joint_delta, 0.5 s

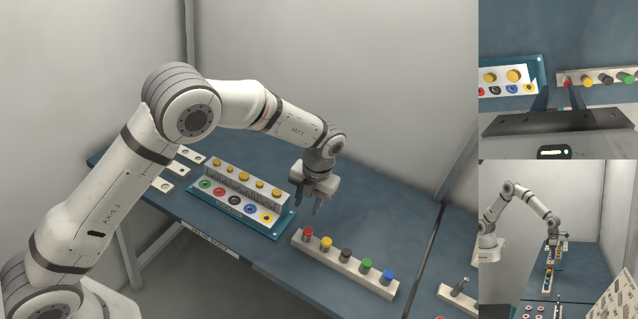R joints 35 38 88 1 54 -26, 553 -338 128, 1 0 -100, -16 -99 -1, 38. Torso joints 523. Base. Camera -104 -415 850, 68 28 -67, 42 -90 5

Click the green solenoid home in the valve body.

R602581372498547400500 B500500500
